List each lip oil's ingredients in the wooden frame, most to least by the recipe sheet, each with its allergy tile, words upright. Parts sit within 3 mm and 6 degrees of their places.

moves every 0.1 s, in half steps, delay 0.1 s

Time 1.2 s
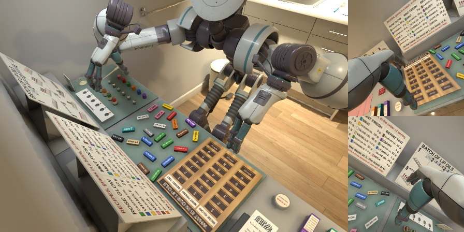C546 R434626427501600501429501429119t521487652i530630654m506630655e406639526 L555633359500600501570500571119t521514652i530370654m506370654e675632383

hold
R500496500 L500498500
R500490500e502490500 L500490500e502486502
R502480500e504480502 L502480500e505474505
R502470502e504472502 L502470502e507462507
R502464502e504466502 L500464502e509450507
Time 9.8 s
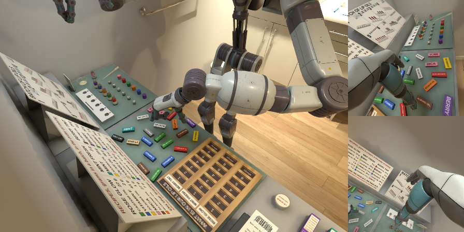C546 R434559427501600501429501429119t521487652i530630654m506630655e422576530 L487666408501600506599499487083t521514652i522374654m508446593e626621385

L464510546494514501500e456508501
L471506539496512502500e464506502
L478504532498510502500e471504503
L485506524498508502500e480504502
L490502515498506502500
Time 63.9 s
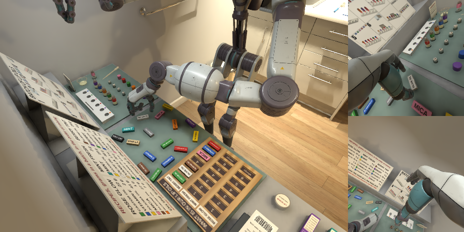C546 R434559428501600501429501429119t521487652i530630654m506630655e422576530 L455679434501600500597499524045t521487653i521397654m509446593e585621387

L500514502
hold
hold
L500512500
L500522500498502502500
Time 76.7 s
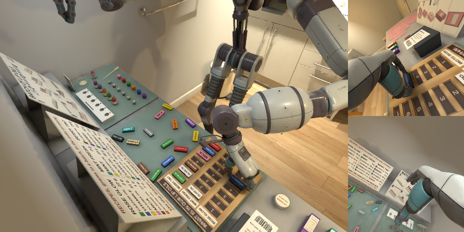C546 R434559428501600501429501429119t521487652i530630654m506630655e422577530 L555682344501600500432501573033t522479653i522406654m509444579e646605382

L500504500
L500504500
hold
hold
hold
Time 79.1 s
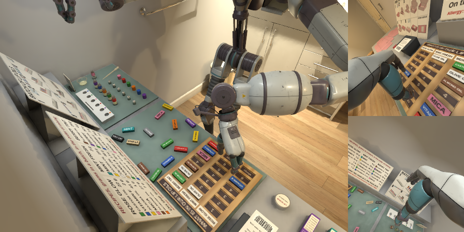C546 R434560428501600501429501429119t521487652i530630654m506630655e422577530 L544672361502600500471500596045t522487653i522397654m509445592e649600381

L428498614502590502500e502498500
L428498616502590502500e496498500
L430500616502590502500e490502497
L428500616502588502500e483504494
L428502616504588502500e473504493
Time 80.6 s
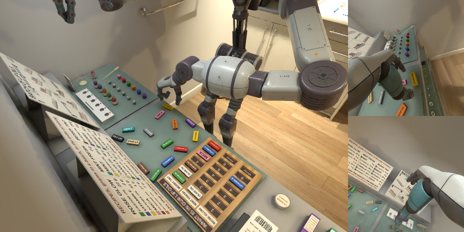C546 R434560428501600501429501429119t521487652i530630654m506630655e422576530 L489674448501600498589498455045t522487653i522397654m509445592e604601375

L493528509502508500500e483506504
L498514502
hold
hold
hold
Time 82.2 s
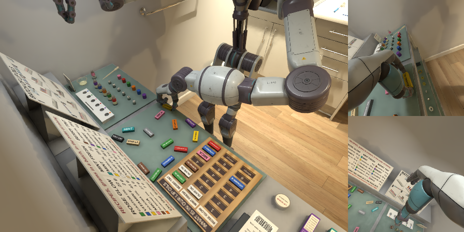C546 R434559428501600501429501429119t521487652i530630654m506630655e422577530 L486688452501600499583499444035t521480653i521405655m509445592e599605377

L500480500i502513498m500500496
L500458496t501486498i502514498m500500496
L507450479500502500500m500500496
L517452456m500500496
L531456423500504500500m500500496e553442478
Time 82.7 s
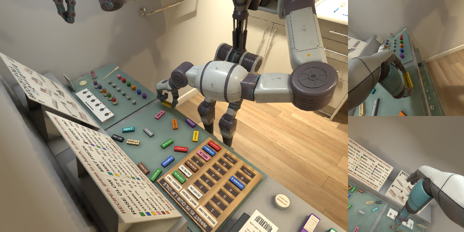C546 R434559428501600501429501429119t521487652i530630654m506630655e422576530 L487679449501600499582499443033t521479653i522406654m509446585e600601376

L541464396500506500500
L545480380500508498500m500500496
L547496375502508498500
L547502373500508500500
L547502373500506500500i501514498m500499499
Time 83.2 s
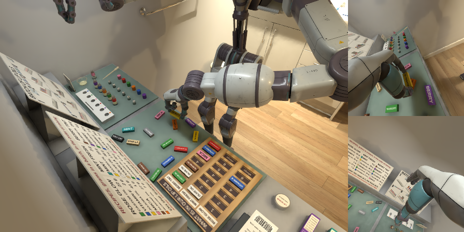C546 R434560427501600501429501429119t521487652i530630654m506630655e422577530 L498673420500600500579500438033t521479653i522406654m509445580e619589372

L547502373500506498500e554482504
L547502373500508498500e544484503
L547502375500508498500e536490504
L547504375498508498500e528496503
L547500373498508498500e520496504
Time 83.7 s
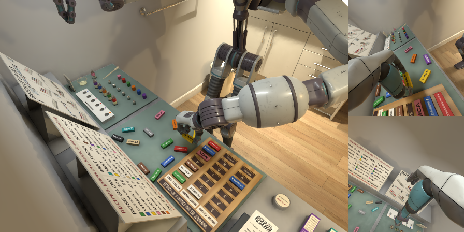C546 R434560428501600501429501429119t521487652i530630654m506630655e422577530 L512673386500600501574501433033t521479653i521406654m509444579e634585373

L547502375500506498500e510498503
L547502379498506498500e502498500
L544506388498506498500e494502497
L533520411498506498500e486510498
L522532434e480514500
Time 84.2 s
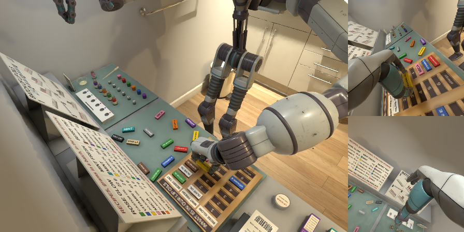C546 R434560428501600501429501429119t521487652i530630654m506630655e422577530 L523673357499600501570501429033t521479653i521406654m509444579e637585373

L512540463498502498500e482514500
L506538485
L502522496
hold
hold
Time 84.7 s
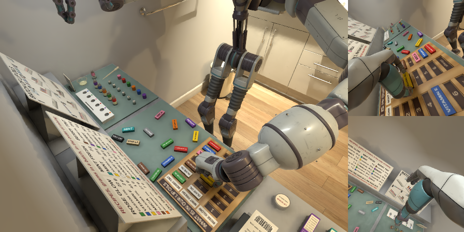C546 R434559427501600501429501429119t521487652i530630654m506630655e422577530 L527681347500600501569501427033t521479653i521406654m509444579e633589373

hold
hold
hold
L500504500
L500506500
L500506500
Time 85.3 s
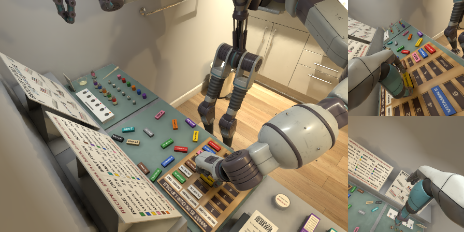C546 R434560427501600501429501429119t521487652i530630654m506630655e422577530 L527681347500600500569500427033t521479653i521406654m509444579e633589373

L498506500
L500506500
L500506500
hold
hold
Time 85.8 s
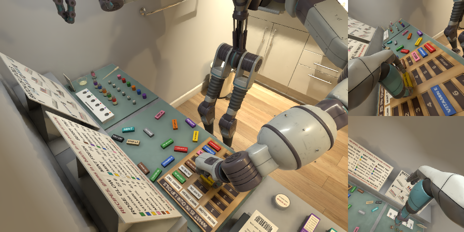C546 R434560427501600501429501429119t521487652i530630654m506630655e422577530 L527683347500600500569500427033t521479653i521406654m509444579e633590373

hold
Lt501493499i501507499
Lt500499500i500501500
Lt500501500i500499500
hold
Lt500501500i500499500
Lt500501500i500499500
Lt500505500i500496500
Lt500504500
Lm500501505
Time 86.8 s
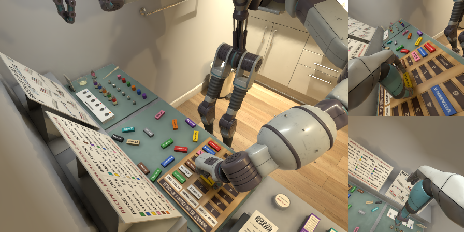C546 R434559428501600501429501429119t521487652i530630654m506630655e422577530 L527683347500600500569500427038t521482653i521403654m509444579e633590373

Lm500502509
L500488500i500499500m500502509
L500468500m500500507
L495456509500504500500t500502500i500497500m500499505
L485456528500512500500
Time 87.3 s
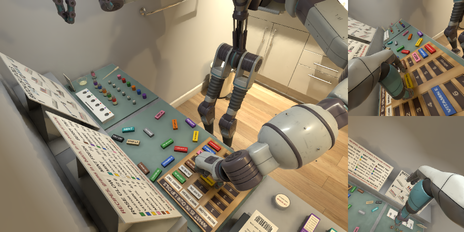C546 R434560427501600501429501429119t521487652i530630654m506630655e422577530 L527680347500600500569500427042t522485653i521400654m509447589e634589373

L471468553500524500500e481488494
L456486579500534500500m500500501e461496491
L444498596500542500500e444506493
L441500606502546498500e432514494
L439498607502546498500e424512495
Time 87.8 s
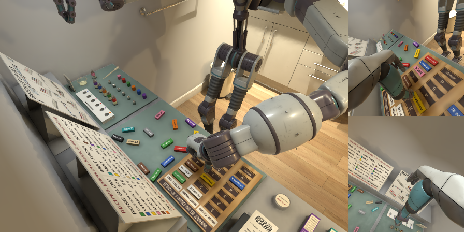C546 R434560428501600501429501429119t521487652i530630654m506630655e422577530 L519673360500600500552500415045t521487653i521397654m509446593e627587372

L441500610500546498500e418514498
L441498608500548500500e413512502
L441498610500548500500e407512505
L441502610502546498500e400514510
L439500609502546498500e395514516
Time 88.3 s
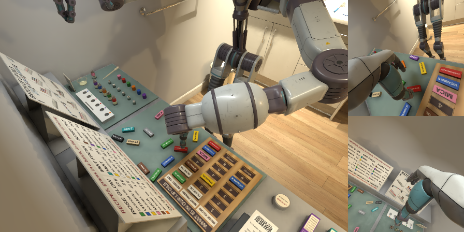C546 R434559428501600501429501429119t521487652i530630654m506630655e422576530 L501673393500600500506500400045t522487653i521397654m509446593e605590372

L439498607500546500500e391510521
L441500610500548500500e388510527
L441500606500546500500e387510533
L443500602500544500500e391510539
L451508589500538500500e404512541
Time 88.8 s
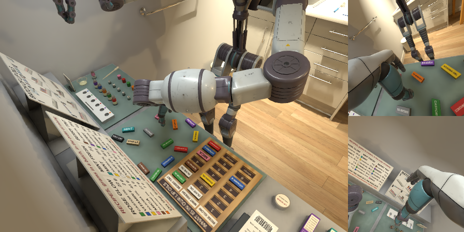C546 R434560427501600501429501429119t521487652i530630654m506630655e422577530 L485673423500600500462500407045t522487653i521397654m509446593e575593378

L464526568500528500500e425516539
L479538544500518500500
L489536521500510500500
L495526507
hold
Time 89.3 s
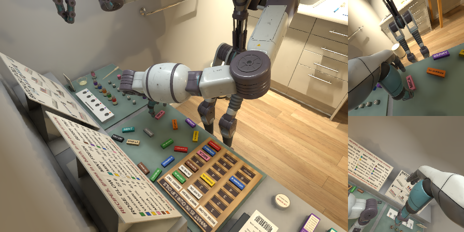C546 R434560428501600501429501429119t521487652i530630654m506630655e422576530 L476680439501600500441501419045t522487653i521397654m509446593e557598388

L500502500
hold
hold
L500512500
L500522500
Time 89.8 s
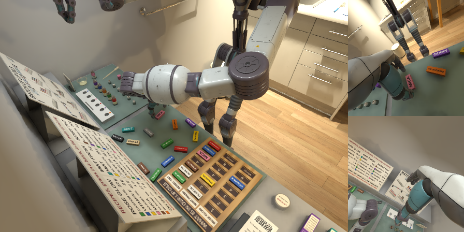C546 R434559428501600501429501429119t521487652i530630654m506630655e422576530 L476681439501600500441500419045t522487653i521397654m509446593e557599388

L502526500
L500520500t500498500i500502500
L500514500t500494500i500506500
L500508500t500491500i500509500
Lt500490500i500505500
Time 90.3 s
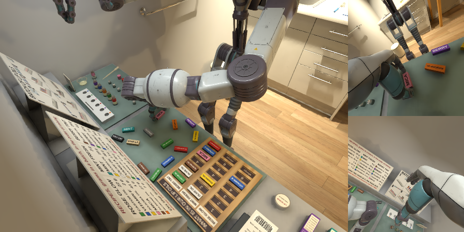C546 R434559427501600501429501429119t521487652i530630654m506630655e422576530 L476687439501600500441500419042t522485653i521400654m509446593e557602389

Lt500496500i501505500
Lt500499500i501503500
Lt500495499i501509499m500500497
L500496500t501488498i501513498m500501496
L500478500t501487498i501513498m500500496e501484492
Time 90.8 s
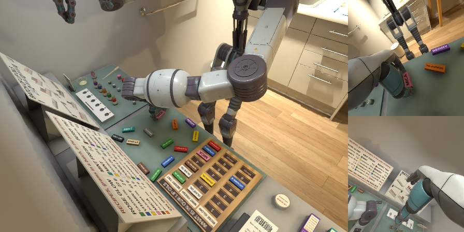C546 R434560428501600501429501429119t521487652i530630654m506630655e422577530 L476687439501600500441500419033t521480653i522406654m509446591e557602389

L502460496t501486498i501514498m500500496e506474487
L514450484500494500500i502514498m500500496e527472477
L532450468500484500500m500500496e552474466
L555458442502474500500m500500496e586476452
L574466422502466500500e613478449
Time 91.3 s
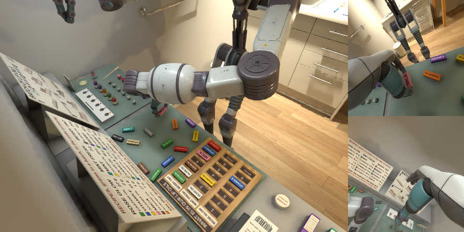C546 R434559428501600501429501429119t521487652i530630654m506630655e422576531 L479677435500600499446500416032t521479653i522406654m509446585e563596384

L583482409502460500500m500500496e631484453
L588494406502458500500e636486462
L590502406502458498500e634490472
L588498406500460498500m500498498e631486481
L586498406500460500500e628482489
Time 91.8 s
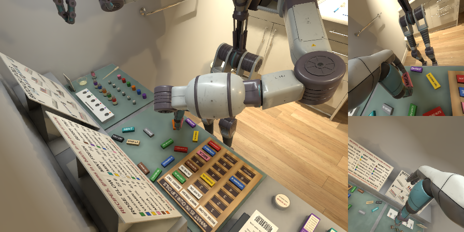C546 R434560427501600501429501429119t521487652i530630654m506630655e422577530 L504673409500600500483500401032t521479653i522406654m509446580e597591373

L588502406500458500500e625480497
L590502406500458500500e620480504
L588498406500458500500e614478510
L588500406500458500500e607478515
L588502406500458500500e599480518
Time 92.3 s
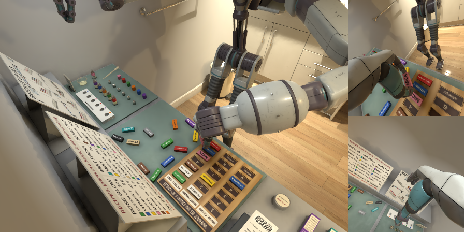C546 R434559427501600501429501429119t521487652i530630654m506630655e422576531 L528672383500600500523500403033t521479653i522406654m509444578e631586372

L586500406500460500500e592478521
L588502408500460500500e584478522
L585500410500460500500e576480523
L578504417500462500500e564482522
L562520433498470500500
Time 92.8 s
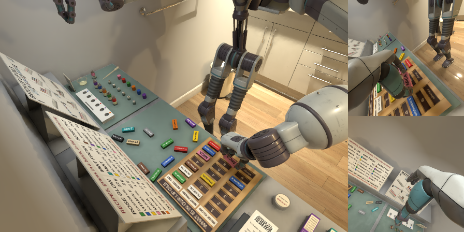C546 R434560427501600501429501429119t521487652i530630654m506630655e422577530 L552672358500600501558501418033t521479653i522406654m509444578e655580378

L544538453498480500500
L523540473500488500500
L510534487
L502520496
L500508500498500500500t502486498
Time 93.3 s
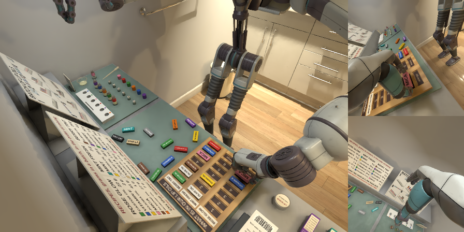C546 R434560427501600501429501429119t521487652i530630654m506630655e422577530 L560681349500600501569501427033t521479653i522406654m509444578e660581380

hold
hold
L502502502
L500504502
L500504502
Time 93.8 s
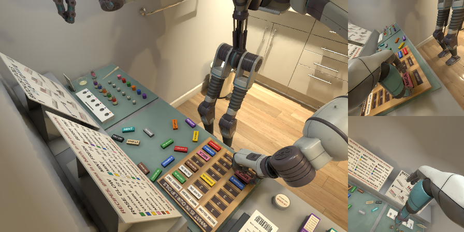C546 R434559428501600501429501429119t521487652i530630654m506630655e422577530 L560682349500600500569500427033t522479653i522406654m509444578e660581380

L500504500
L500504500
L500504500
hold
hold
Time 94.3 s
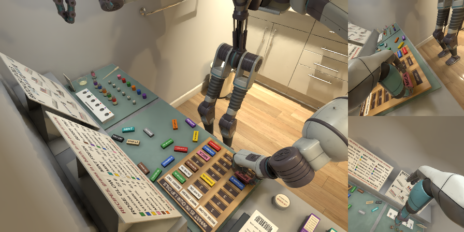C546 R434559428501600501429501429119t521487652i530630654m506630655e422577530 L560683349500600500569500427033t522479653i522406654m509444578e660582380

hold
Lt501493499i501507499
Lt501500500i500501500
Lt500501500i500499500
hold
Lt499500500i500499500
Lt499501500i500499500
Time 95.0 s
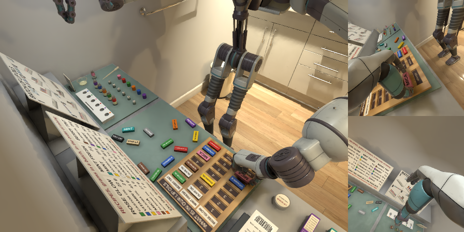C546 R434559428501600501429501429119t521487652i530630654m506630655e422577530 L560683349500600500569500427036t523481653i522404654m509444578e660582380

Lt500504500i500496500
Lt500504500i500496500
Lm500501504
Lm500500507
L500488500m500500507
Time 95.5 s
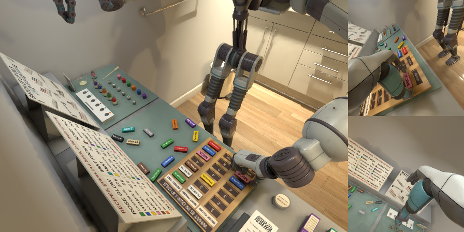C546 R434559428501600501429501429119t521487652i530630654m506630655e422577530 L560683349500600500569500427042t522485653i521400654m509445581e660582380

L500468500t499500500m500500507
L491456509500502500500t499502500i500498500m500501506
L477458525500506500500m500501506
L458472549500512498500e485492492
L437488571500518498500e465502486
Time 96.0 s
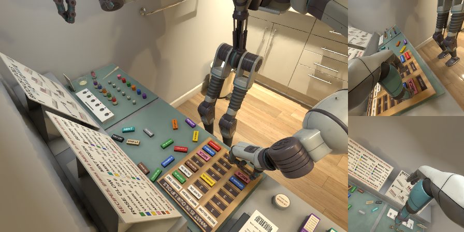C546 R434559428501600501429501429119t521487652i530630654m506630655e422577530 L557674353500600500566500425044t521486653i521398654m509446592e662579381

L419496587500522500500e452512482
L414500594502524500500e442518479
L412500598502524500500e432520478
L412500598500524500500e426522479
L412496598500526502500e418520482
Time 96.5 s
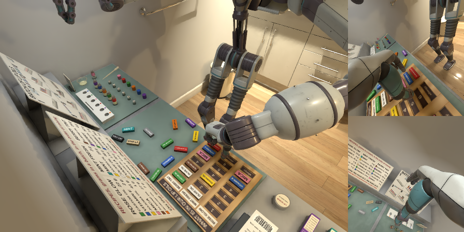C546 R434560427501600501429501429119t521487652i530630654m506630655e422577530 L535674377501600500549500413044t521487653i521398654m509446593e648582376

L413498600502526500500e411522485
L412500598502524500500e403522486
L411502600502524500500e397524490
L414500596500524500500e396524496
L417496591500524502500e395520502
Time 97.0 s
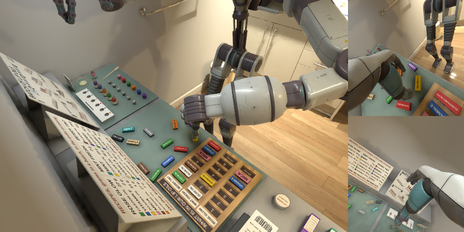C546 R434560427501600501429501429119t521487652i530630654m506630655e422577530 L511674404501600500527500404044t521487653i521398654m509446593e623588372

L428508580500520502500e405520505
L446528562500514500500e424526509
L465536540500510500500e448526510
L482534518e473520509
L495528507502502502500e491514505
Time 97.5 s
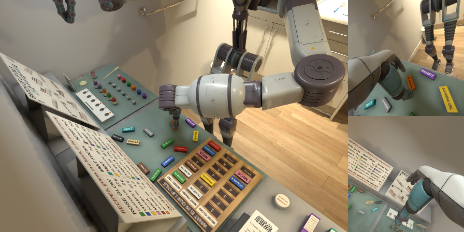C546 R434559428501600501429501429119t521487652i530630654m506630655e422577530 L495679421501600500512499401044t521487653i521398654m509446593e599594373

hold
hold
hold
hold
L500512500
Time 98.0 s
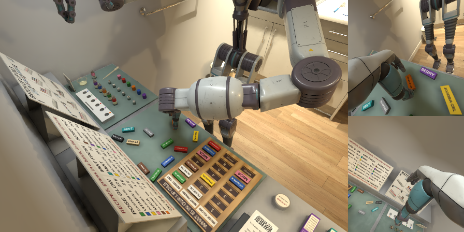C546 R434559428501600501429501429119t521487652i530630654m506630655e422577530 L495681422500600500512500401044t521487653i521398654m509446593e598596374

L500522498
L500526500
L498520500t500498500i500502500
L498514500t500494500i500506500
Lt500491500i500509500
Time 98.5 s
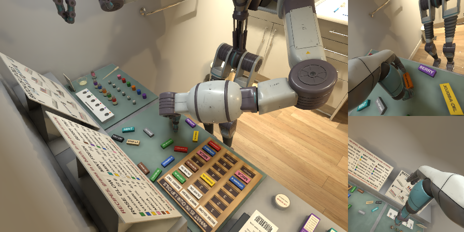C546 R434559427501600501429501429119t521487652i530630654m506630655e422577530 L495687422501600500512500401043t521486653i521399654m509446593e597599375

L500502500t500495500i500505500
Lt500496500i500504500
Lm500500499
Lt501492499i501509499m500500496
L500498500t501487498i502514498
L500480500m500500496
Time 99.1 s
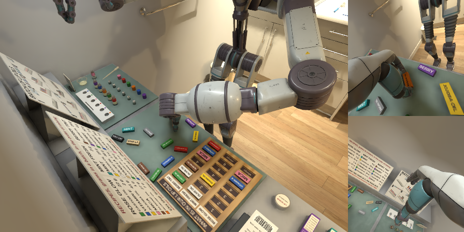C546 R434560428501600501429501429119t521487652i530630654m506630655e422577530 L495687422501600500512500401033t521479653i521406654m509445590e597599375

L502458498t501486498i502514498m500500496
L512448481498496500500m500500496e524468489
L527452459500490500500m500500496e544464487
L543460429500484500500m500500496e568468488
L560474406500480500500e586474490
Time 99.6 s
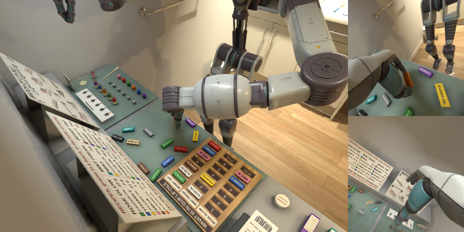C546 R434559428501600501429501429119t521487652i530630654m506630655e422576530 L499676415500600500517500401033t521479653i522406654m509445584e603593373

L567486391502478500500m500500496e591478495
L568496385502476500500e589482501
L568498383500476498500e582482504
L570502386500476498500m500499499e574484507
L570502386500476500500e570484508
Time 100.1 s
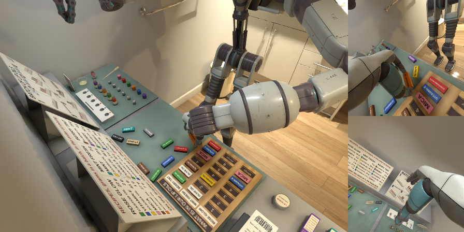C546 R434559427501600501429501429119t521487652i530630654m506630655e422577530 L515673388500600501536501407033t521479653i522406654m509445579e626587372

L570500386498474500500e561484509
L572502386498474500500e551486508
L570500386500476500500e545488509
L567502391500478500500e535492508
L561504398498478498500e525494507
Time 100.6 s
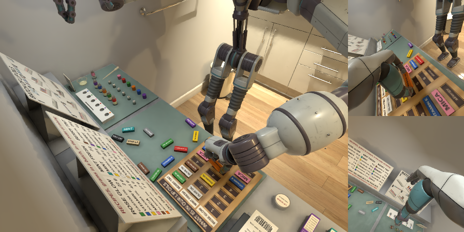C546 R434559428501600501429501429119t521487652i530630654m506630655e422577530 L537673354499600501558501419033t521479653i522406654m509444579e642584374

L548516419498482498500e514502504
L535530442498488500500e504508502
L522538468498494500500
L508530483498496500500
L502520496
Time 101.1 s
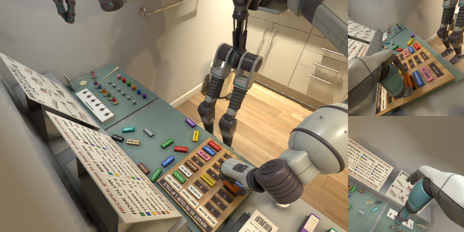C546 R434559427501600501429501429119t521487652i530630654m506630655e422577530 L547679337499600501568501427033t521479653i522406654m509444579e646585375

hold
hold
L500500500
hold
hold
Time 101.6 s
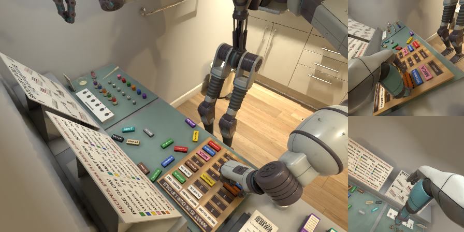C546 R434559428501600501429501429119t521487652i530630654m506630655e422577530 L547681337500600501568501427033t521479653i522406654m509444579e645586376

L500502500
L500504500
L500506500500502500500
L500506500
L500506500
L500504500
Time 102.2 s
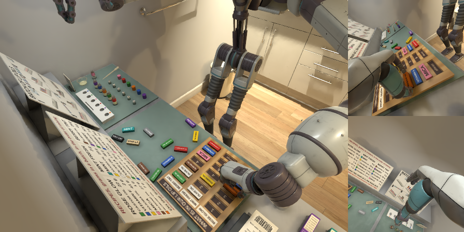C546 R434559428501600501429501429119t521487652i530630654m506630655e422577530 L547682337500600501568501426033t521479653i522406654m509444579e644587375

L500502500
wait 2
Lt501493499i501507499
Lt499500500i500501500
Lt500501500i500499500
hold
Lt500501500i500499500
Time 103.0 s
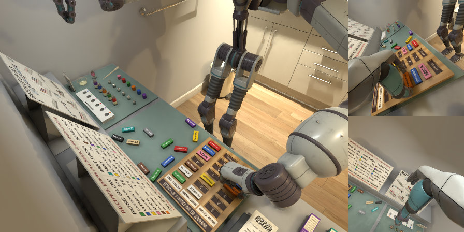C546 R434559428501600501429501429119t521487652i530630654m506630655e422577530 L547683337500600501568501426035t521480653i522405654m509444579e644587376

Li500499500
Lt500504500i500496500
hold
Lm500501505
Lm500502509
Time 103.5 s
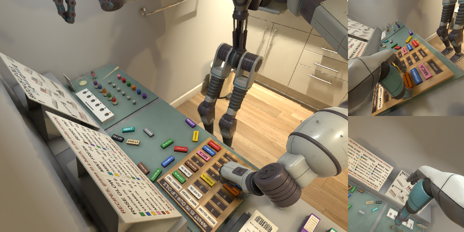C546 R434559428501600501429501429119t521487652i530630654m506630655e422577530 L547683337500600501568501426041t521484653i522400654m509444579e644587376

L500488500i500499500m500502509
L500468500m500500507
L489458505m500499505
L472464517
L446478532t500496500i500504500m500500502e479492491
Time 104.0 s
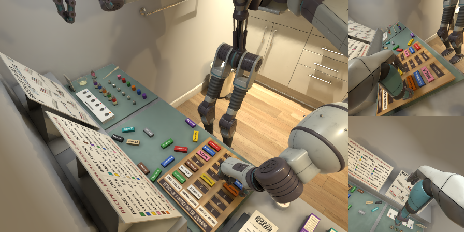C546 R434559428501600501429501429119t521487652i530630654m506630655e422576530 L546676338500600500568501427042t521485653i521400654m509446591e646585375

L416490544t500492500i500507500e459500489
L397496554t500490500i500510500e443508487
L388500561t500489500i501510500e435512488
L385500565t500499500i500502500e429514489
L385498565t500498500i500503500m500500499e425514491
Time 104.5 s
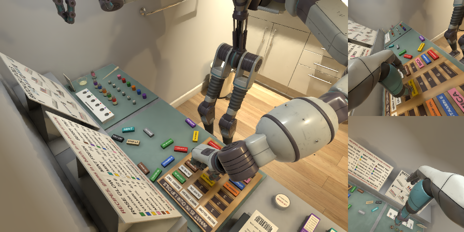C546 R434560427501600501429501429119t521487652i530630654m506630655e422577530 L521674352500600501568500426024t521473653i522411654m509446592e633586373

L390498563t500501500i500500501m500500501e422512493
L394500560t500497500i500504500e422512497
L407506551t500496500i500504500e430512500
L429518540t500496500
L457532525t500498500i500502500m500499500
